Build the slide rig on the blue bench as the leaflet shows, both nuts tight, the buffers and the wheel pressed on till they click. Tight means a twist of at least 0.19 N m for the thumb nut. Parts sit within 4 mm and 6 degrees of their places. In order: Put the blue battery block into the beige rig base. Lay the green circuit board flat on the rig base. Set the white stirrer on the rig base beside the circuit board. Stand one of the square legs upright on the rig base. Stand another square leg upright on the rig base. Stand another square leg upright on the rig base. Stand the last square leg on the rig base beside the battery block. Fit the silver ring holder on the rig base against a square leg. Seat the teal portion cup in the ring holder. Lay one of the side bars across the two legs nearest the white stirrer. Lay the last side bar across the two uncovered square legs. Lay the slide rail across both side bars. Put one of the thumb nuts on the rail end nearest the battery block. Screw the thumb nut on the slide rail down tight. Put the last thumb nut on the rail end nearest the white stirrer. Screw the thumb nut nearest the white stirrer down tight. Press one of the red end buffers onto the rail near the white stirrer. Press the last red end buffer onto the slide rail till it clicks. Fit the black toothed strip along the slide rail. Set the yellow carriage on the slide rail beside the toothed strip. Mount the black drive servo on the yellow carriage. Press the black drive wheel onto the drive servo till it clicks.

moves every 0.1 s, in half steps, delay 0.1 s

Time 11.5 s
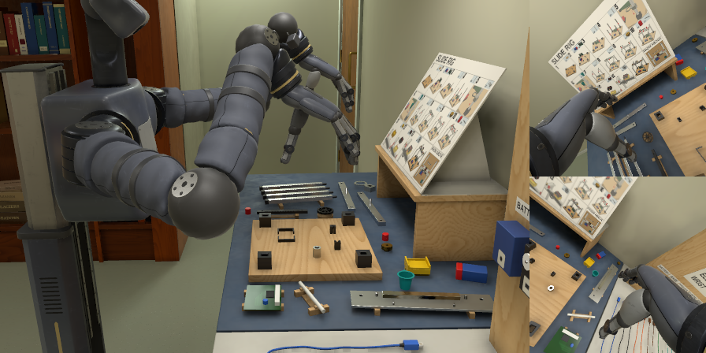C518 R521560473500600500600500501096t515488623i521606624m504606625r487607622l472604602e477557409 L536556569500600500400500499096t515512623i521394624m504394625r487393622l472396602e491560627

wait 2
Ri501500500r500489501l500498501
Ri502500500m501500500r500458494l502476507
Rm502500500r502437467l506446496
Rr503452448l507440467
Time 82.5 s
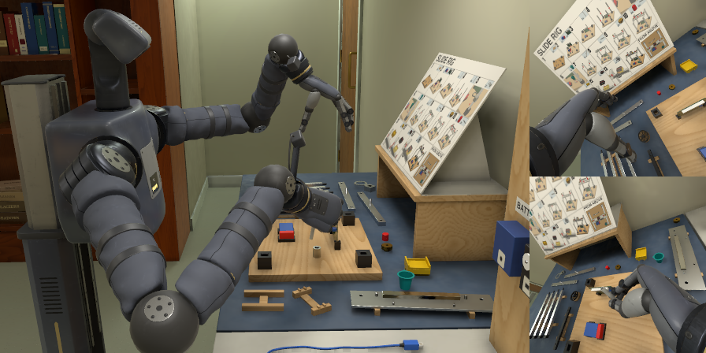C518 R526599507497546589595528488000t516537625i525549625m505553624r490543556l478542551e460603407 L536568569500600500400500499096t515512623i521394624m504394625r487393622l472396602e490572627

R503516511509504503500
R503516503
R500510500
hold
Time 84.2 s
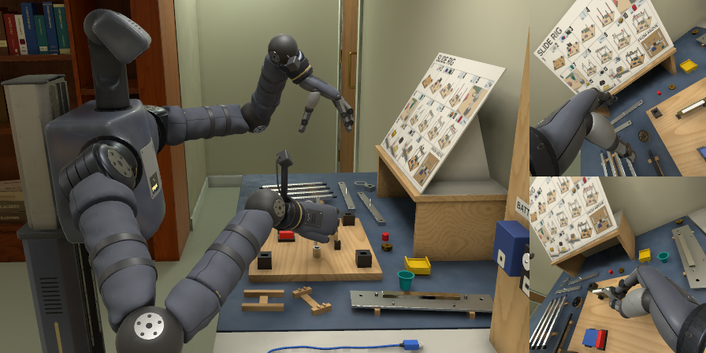C518 R525604509506543590598514487000t516537625i525549625m506554625r490543556l478542551e455608406 L536568569500600500400500499096t515512623i521394624m504394625r487393622l472396602e490572627

R500502500
Rt503527488
hold
hold
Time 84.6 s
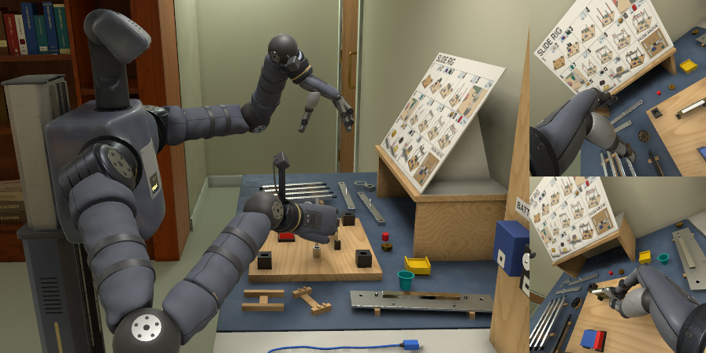C518 R526604509507542590598512487000t515537625i525549625m506554625r490543556l478542551e454609406 L536568569500600500400500499096t515512623i521394624m504394625r487393622l472396602e490572627

R501502501
R501504501
R500504503
R499506501
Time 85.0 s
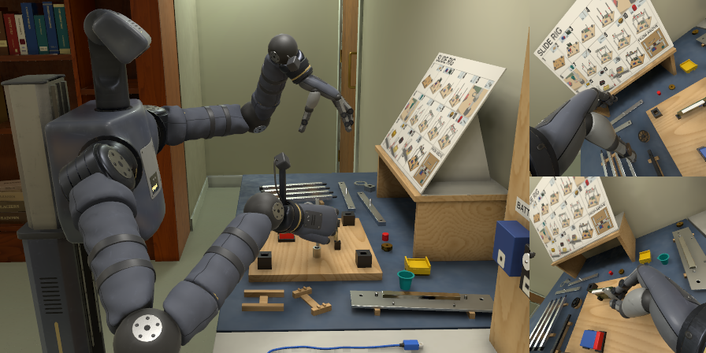C518 R526605509507542590598512487000t515537625i525549625m506555625r490543556l478542551e454609407 L536568569500600500400500499096t515512623i521394624m504394625r487393622l472396602e490572627

R500508500
R500508500
R499508499
R500510497
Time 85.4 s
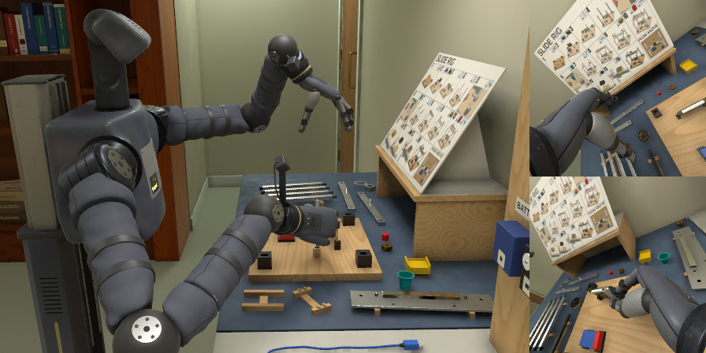C518 R526606509507542591598512487000t515537625i525549625m506555625r490543556l478542551e454609407 L536568569500600500400500499096t515512623i521394624m504394625r487393622l472396602e490572627

R501512499
R503514500
hold
hold
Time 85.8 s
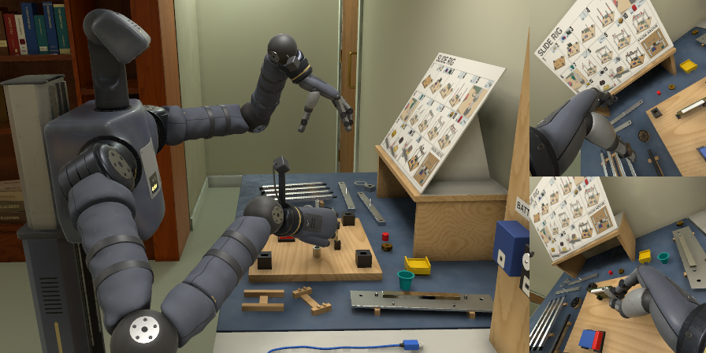C518 R526606509507542591599512487000t517537625i525549625m506555625r490543556l478542551e453609407 L536568569500600500400500499096t515512623i521394624m504394625r487393622l472396602e490572627

hold
R501510501
R501506501
R499502501
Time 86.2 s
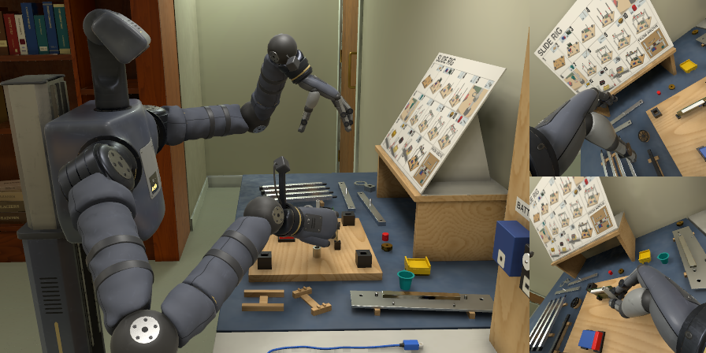C518 R526606509507542591598512487000t517538625i525549625m506555625r490543556l478542551e453609407 L536568569500600500400500499096t515512623i521394624m504394625r487393622l472396602e490572627

R499498501
R497496500
R497494500
Rt501520492i496493497m500493497
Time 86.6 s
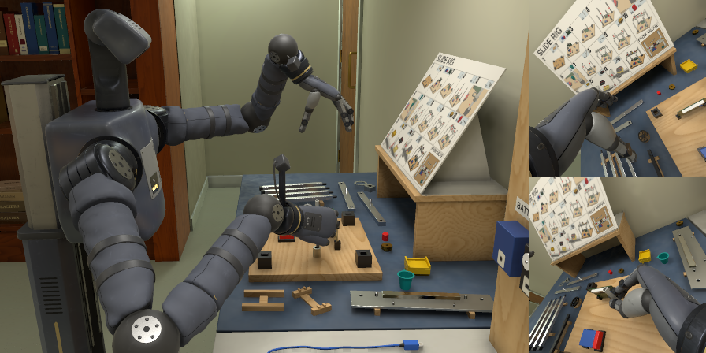C518 R525605509507542590598512487000t516538624i525549625m506555625r490543556l478542551e454609407 L536568569500600500400500499096t515512623i521394624m504394625r487393622l472396602e490572627

hold
Ri497493497
hold
hold
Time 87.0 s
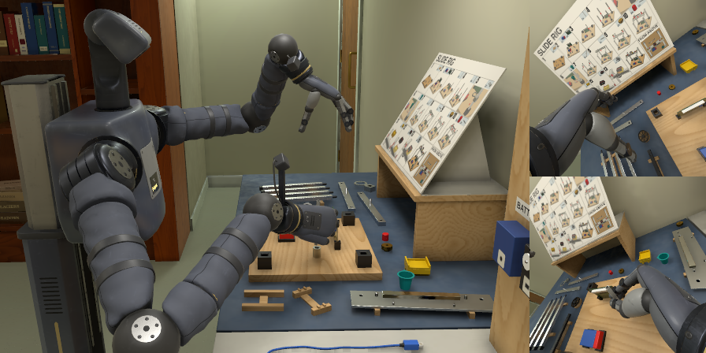C518 R525605509507542590598512487000t515539624i524550625m506556626r490543556l478542551e454609407 L536568569500600500400500499096t515512623i521394624m504394625r487393622l472396602e490572627

R500498500497500500500
hold
R500498500493500502500e511488497
R500498500492500503500
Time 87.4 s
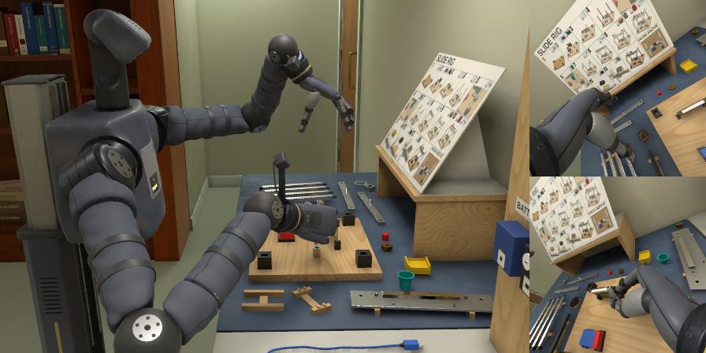C518 R525605509506545589598512487000t515539624i524550625m506556626r490543556l478542551e455608406 L536568569500600500400500499096t515512623i521394624m504394625r487393622l472396602e490572627

R499498501492500503500
R499498504493500502500
R500498503
R500500500497498500500
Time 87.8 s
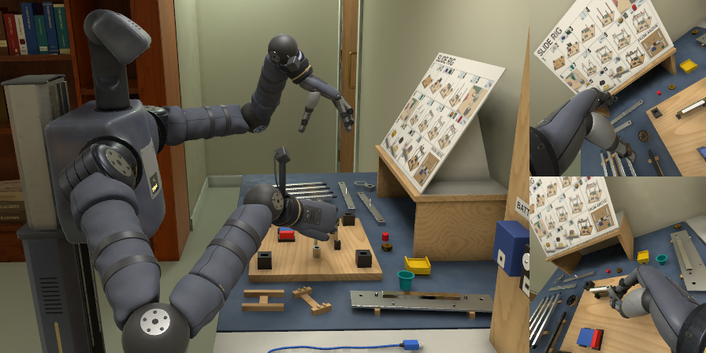C518 R525604509506549587598513486000t515539624i524550625m506556626r490543556l478542551e457607407 L536568569500600500400500499096t515512623i521394624m504394625r487393622l472396602e490572627

R500500500499498501500
Rt501519493i498494498
hold
hold
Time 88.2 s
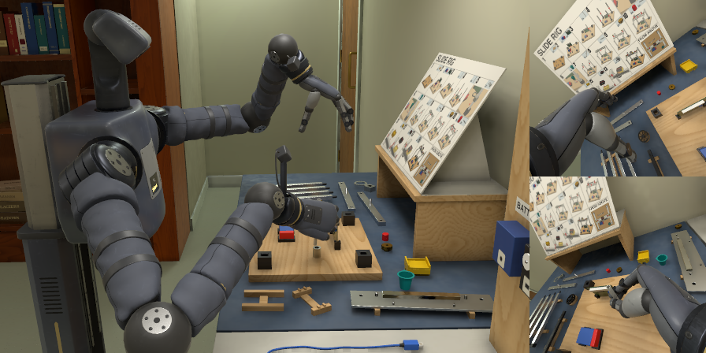C518 R525605509505550587598513487000t515539624i523551626m506556626r490543556l478542551e458606407 L536568569500600500400500499096t515512623i521394624m504394625r487393622l472396602e491572627

R500500500497502500500t500517493
R500500500494502497500t500514495i499494498m500494497
R501500501493500496500t500512496i499495498m500495497
R500500503490500496500t501510497i499496499m500495498
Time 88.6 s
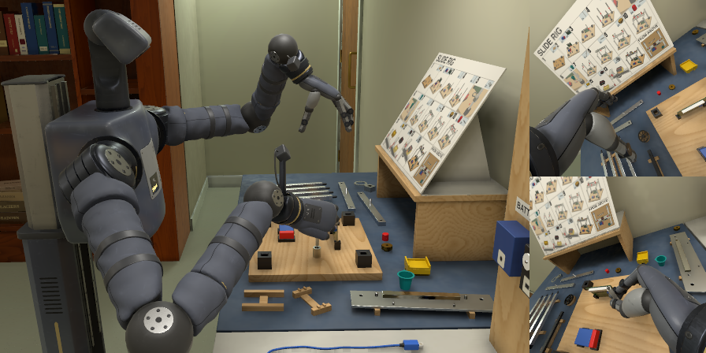C518 R526605509506553585598511486000t514538624i524550626m507556626r490543556l478542551e459606408 L536568569500600500400500499096t515512623i521394624m504394625r487393622l472396602e491572627

R499500501490500496500t501510497
R499500501493500496500t501509497i500499500r500500501
R499500501494500497500i500498499l500500501
R499500501496500499500t501508498r500499502
